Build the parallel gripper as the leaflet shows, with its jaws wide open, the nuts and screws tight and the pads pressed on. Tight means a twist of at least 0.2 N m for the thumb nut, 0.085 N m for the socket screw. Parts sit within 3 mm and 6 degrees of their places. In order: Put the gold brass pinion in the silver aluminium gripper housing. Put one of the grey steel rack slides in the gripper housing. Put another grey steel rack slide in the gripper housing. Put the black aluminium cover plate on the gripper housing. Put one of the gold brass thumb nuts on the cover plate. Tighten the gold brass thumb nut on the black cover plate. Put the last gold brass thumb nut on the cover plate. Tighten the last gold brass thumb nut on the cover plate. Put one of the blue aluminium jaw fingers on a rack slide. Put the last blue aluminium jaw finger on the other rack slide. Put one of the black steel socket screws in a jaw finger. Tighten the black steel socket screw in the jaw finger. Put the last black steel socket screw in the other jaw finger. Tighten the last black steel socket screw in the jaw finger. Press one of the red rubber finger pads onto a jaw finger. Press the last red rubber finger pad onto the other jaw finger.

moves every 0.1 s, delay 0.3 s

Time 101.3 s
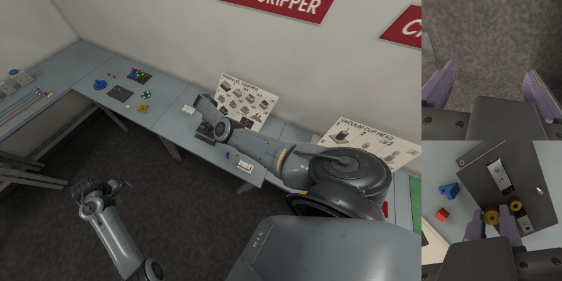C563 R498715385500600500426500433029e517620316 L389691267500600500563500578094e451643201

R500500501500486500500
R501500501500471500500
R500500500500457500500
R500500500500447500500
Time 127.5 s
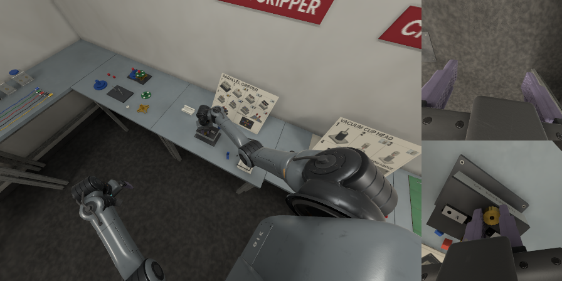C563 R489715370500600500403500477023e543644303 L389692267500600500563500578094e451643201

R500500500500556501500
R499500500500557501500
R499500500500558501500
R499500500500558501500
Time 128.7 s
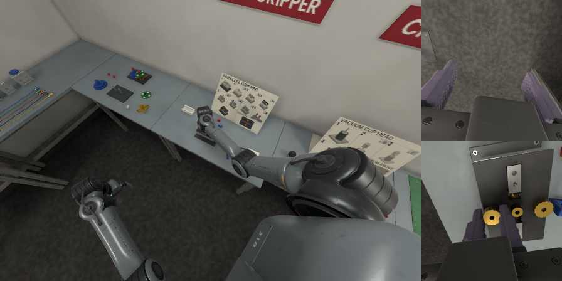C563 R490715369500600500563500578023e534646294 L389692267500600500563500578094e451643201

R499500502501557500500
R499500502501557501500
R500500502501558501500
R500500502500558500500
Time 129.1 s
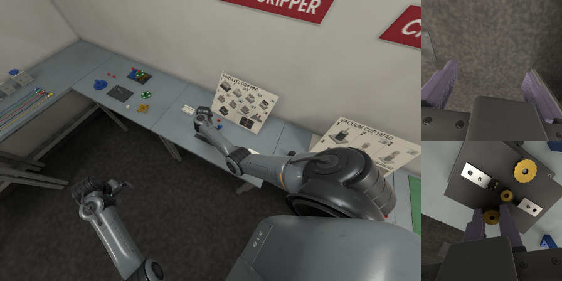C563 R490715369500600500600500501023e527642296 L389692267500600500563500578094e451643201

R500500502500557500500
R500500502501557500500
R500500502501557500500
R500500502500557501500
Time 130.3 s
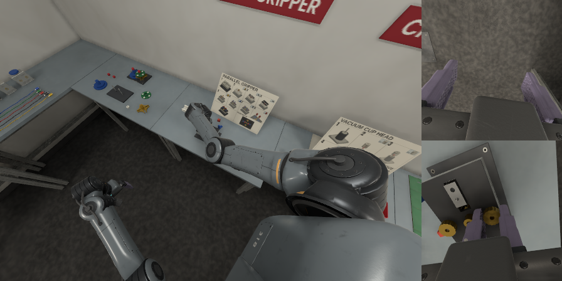C563 R489715370499600500434499425033e508626300 L389692267500600500563500578094e451643201

hold
R500500500500498500500
R500500499500486500500
R500500499500471500500
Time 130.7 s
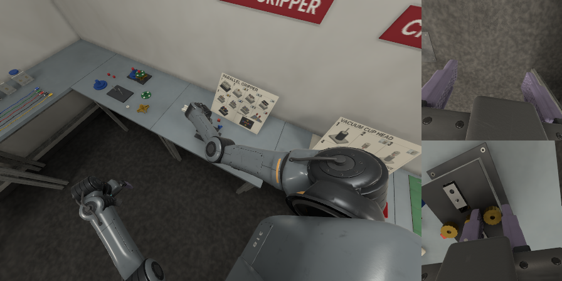C563 R489715370500600500434500425029e508626300 L389692267500600500563500578094e451643201

R500500499500457500500
R500500500500447500500
R500500500500444500500e513514496
R500500500501443500500
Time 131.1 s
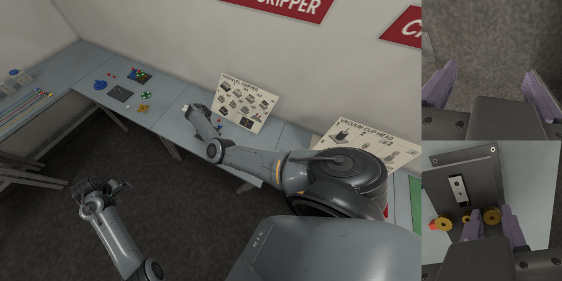C563 R489715370500600500469500405029e510629299 L389692267500600500563500578094e451643201

R500501499500443500500
R500501500500444500500
R500500501500444500500
R500500500500443500500
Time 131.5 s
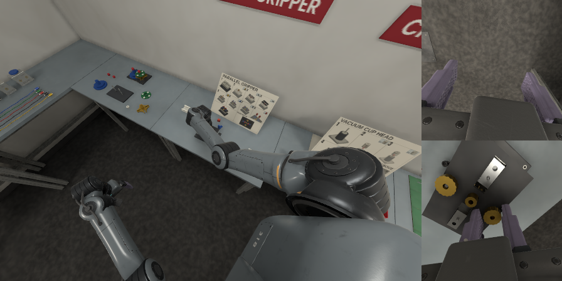C563 R489715369500600500553500415029e516634298 L389691267500600500563500578094e451643201

R500500500500443500500
R500501500500443500500
R500501499500444500500
R501500500500444500500
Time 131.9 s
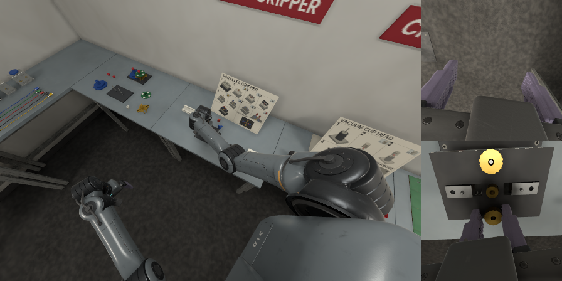C563 R489715370500600500599500486029e524640296 L389691267500600500563500578094e451643201

R500500500500443501500
R500500500500443501500
R500500500500444500500
R500500500500444500500
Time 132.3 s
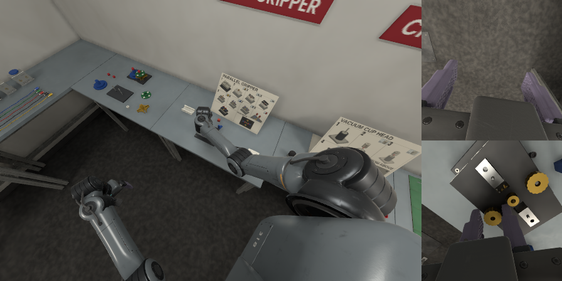C563 R489715370500600500566500575029e533645295 L389691267500600500563500578094e451643201

R500500501500443500500
R500500500500443500500
R500500500500444501500
R500500500500444501500
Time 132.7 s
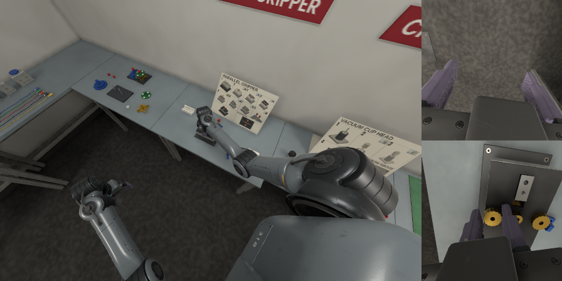C563 R489715370500600500496500600029e538647295 L389691267500600500563500578094e451643201

R500500500500444500500
R500500500500444500500
R500500500500443500500
R500500500499445500500
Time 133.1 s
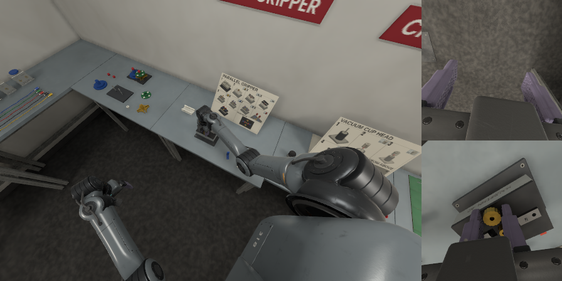C563 R489715369500600501421500562029e541647297 L389691267500600500563500578094e451643201

R500500501499453500500
R500499501500464500500e501495508
R501500500500481500500
R500501499499494501500
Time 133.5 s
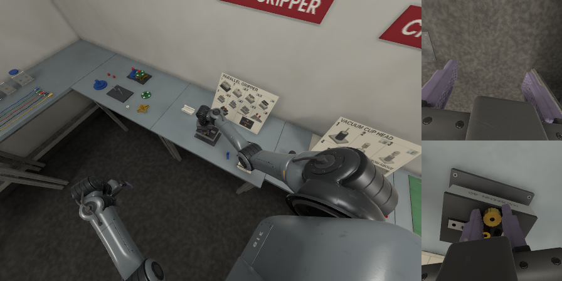C563 R489715370500600500402500479029e543645303 L389691267500600500563500578094e451643201

hold
hold
R499500500500500500471
hold
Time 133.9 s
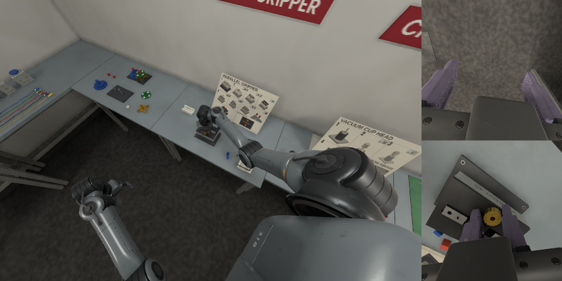C563 R490715370499600500405499468029e543644303 L389692267500600500563500578094e451643201

hold
hold
hold
hold
R500500500500503500500
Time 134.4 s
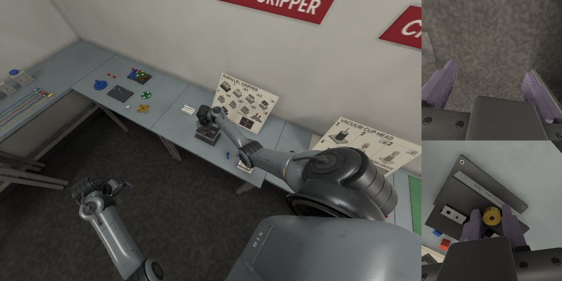C563 R489715370499600500405499468024e543644303 L389692267500600500563500578094e451643201

R500499500500515500500
R500499500500529500500
R500499500500543500500
R500499500500553500500
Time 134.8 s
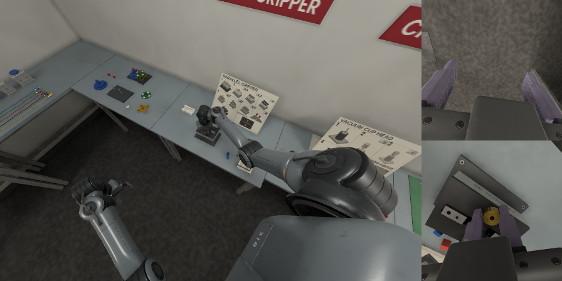C563 R489715370499600500404499472023e543645303 L389692267500600500563500578094e451643201

R499500500500557500500
R499500500500557500500
R499500500500557500500
R499500500500558500500
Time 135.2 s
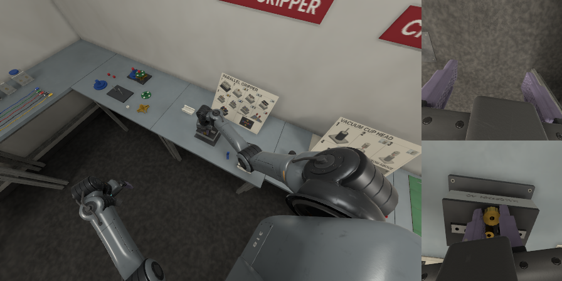C563 R490715370500600500408500539023e541647298 L389692267500600500563500578094e451643201

R499500500500558500500
R499500500500557501500
R499500501500558501500
R499500501500558501500e485495499
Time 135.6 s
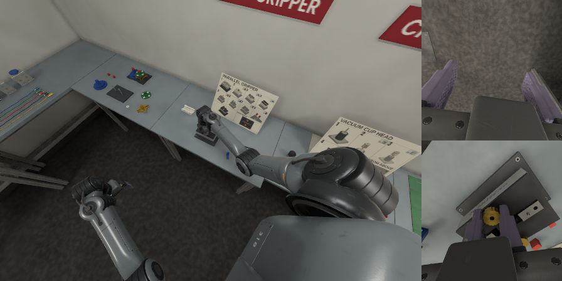C563 R490715370500600500481500598023e539648295 L389692267500600500563500578094e451643201

R499500501500558500500
R499500501500557500500
R499500501500557501500
R499500502501558501500
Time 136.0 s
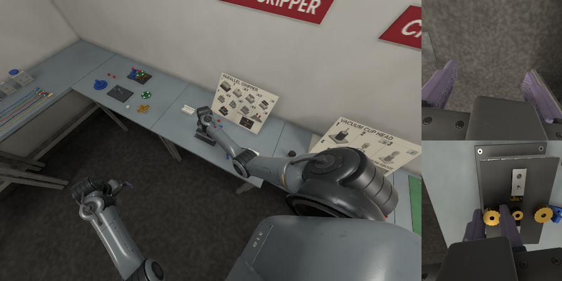C563 R490715370500600500555500584023e534646295 L389692267500600500563500578094e451643201

R499500502501558501500
R499500502500558501500
R499499502500558501500
R500499502501557500500
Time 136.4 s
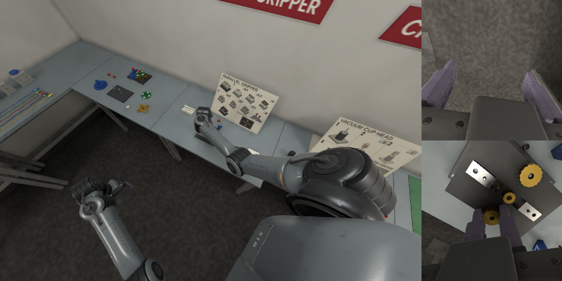C563 R490715369500600500600500501023e526642296 L389692267500600500563500578094e451643201

R500499502501557500500
R500499502500558500500
R500499502500558501500
R500499502501558500500
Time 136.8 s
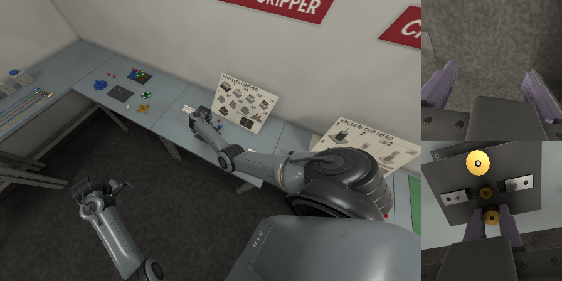C563 R489715369500600500573500432023e517636298 L389692267500600500563500578094e451643201

R500499501500557500500
R500499501500556500500
R500499501500548500500
R500499501500536500510
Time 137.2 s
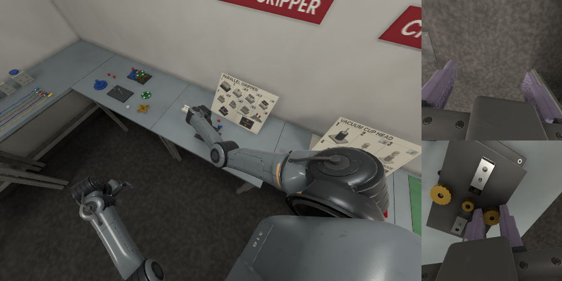C563 R489715369500600500494500400023e511629299 L389692267500600500563500578094e451643201

R500499501500520500506
hold
hold
R500500500
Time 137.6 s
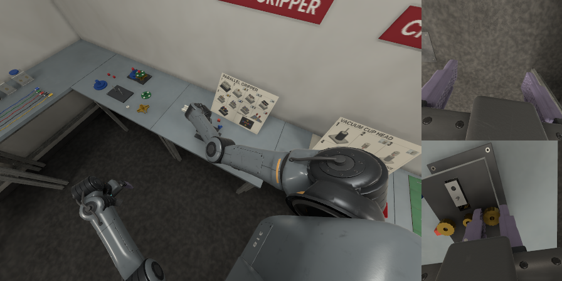C563 R489715370500600500434500425030e508626301 L389692267500600500563500578094e451643201

hold
R500500500500498500500
R500500499500486500500
R500500499500471500500
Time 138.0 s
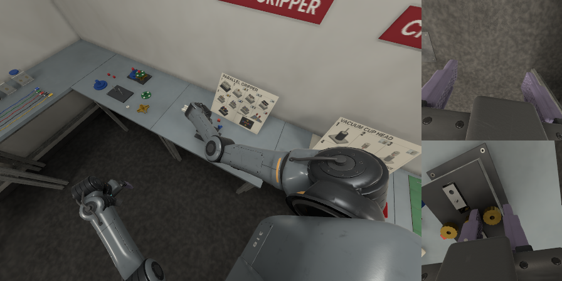C563 R489715370500600500434500425029e508626301 L389692267500600500563500578094e451643201

R500501499500458500500
R500501500500449500500e511514495
R500500500500445500500
R500500500500443500500
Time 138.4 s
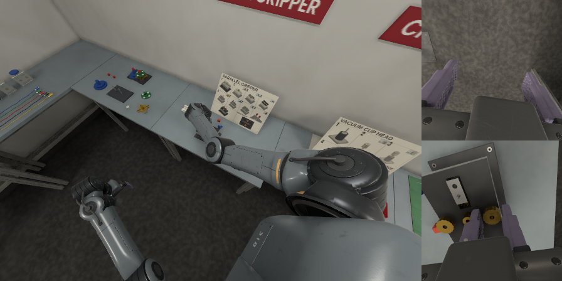C563 R489715369500600500469500405029e509628300 L389692267500600500563500578094e451643201

R499500500500444500500
R500501500500444500500
R501501500500444500500
R501500500500444500500
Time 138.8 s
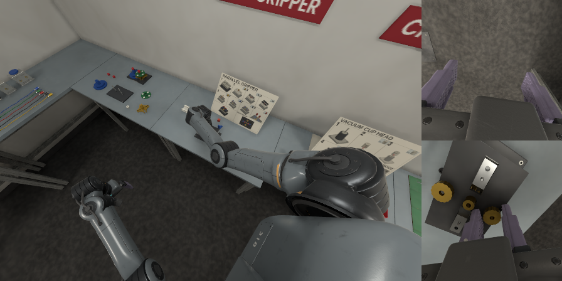C563 R489715370500600500542500409029e515634298 L389691267500600500563500578094e451643201

R500500500500444500500
R500500500500444500500
R500500500500445500500
R500500500500445500500
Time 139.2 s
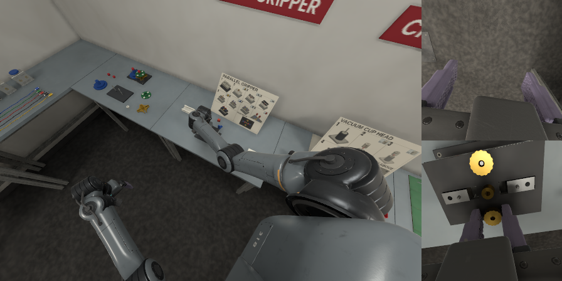C563 R489715370500600500596500472029e523640296 L389692267500600500563500578094e451643201

R500500500499445501500
R500500500499444501500
R500500500500444500500
R500501500500445500500
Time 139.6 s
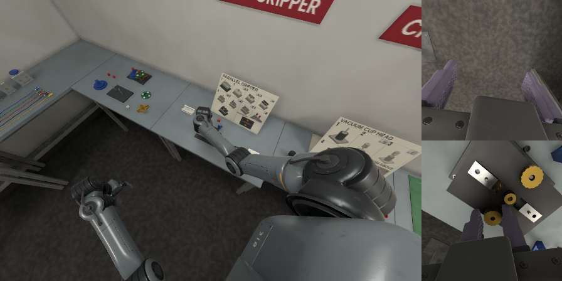C563 R489715369500600500577500563029e532645295 L389692267500600500563500578094e451643201

R500500500500445501500
R500500500500445501500
R500500500500444500500
R500500501500444500500
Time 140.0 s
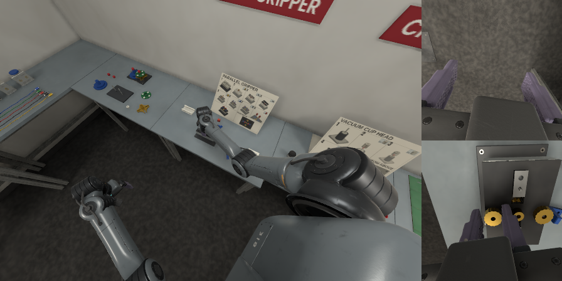C563 R489715369501600500514500599029e537647294 L389692267500600500563500578094e451643201

R500500500500445501500
R500500499500446501500
R500501500500454500500
R500500502500465500500
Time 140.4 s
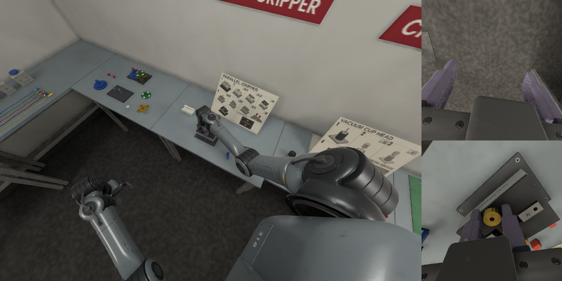C563 R489715370500600500426500568029e541647296 L389692267500600500563500578094e451643201

R500499501499480500500
hold
hold
hold
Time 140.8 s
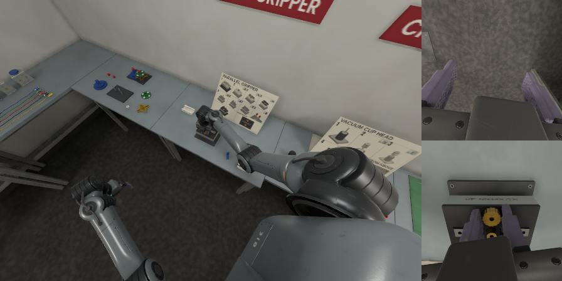C563 R489715370500600500402500522029e542646300 L389692267500600500563500578094e451643201

R500500500500500500471
hold
hold
hold
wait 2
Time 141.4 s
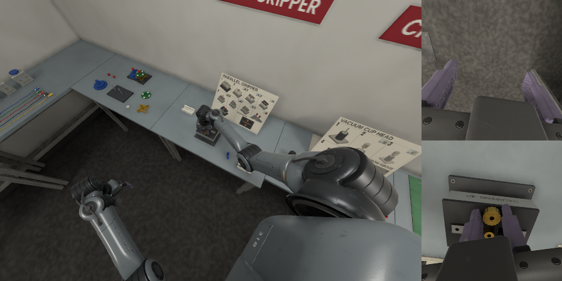C563 R489715370500600500402500519024e542646300 L389692267500600500563500578094e451643201

R499500500500508501500
R499500500501522501500
R499500500501536500500
R499500500500548500500
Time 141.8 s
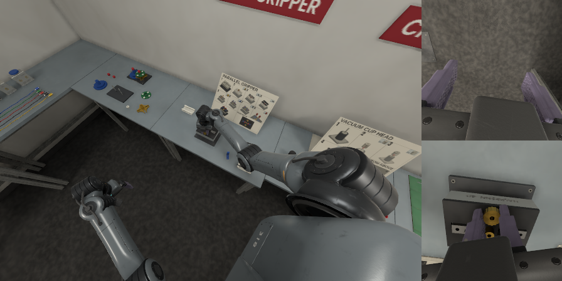C563 R490715370500600500403500524023e542646300 L389692267500600500563500578094e451643201

R499500500500554501500
R499500500500556501500
R499500500500557501500
R499500500500557501500
